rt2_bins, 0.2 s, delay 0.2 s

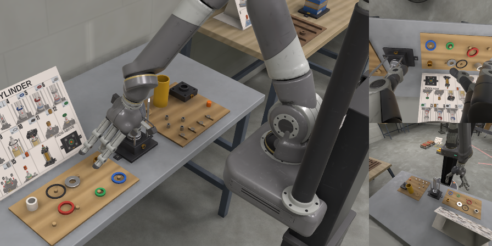R 507 190 167, 27 0 -96, 0 100 0, 104, tips 0 -69 176, 30 122 159, 0 59 178, -30 121 160. Base. Camera -254 967 1101, 44 -65 -62, -78 -62 10

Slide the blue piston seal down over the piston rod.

0 128 129 93 127 128 128 131 128 132 128 128 128 128 128 123 121 128 128 128 128 128 128
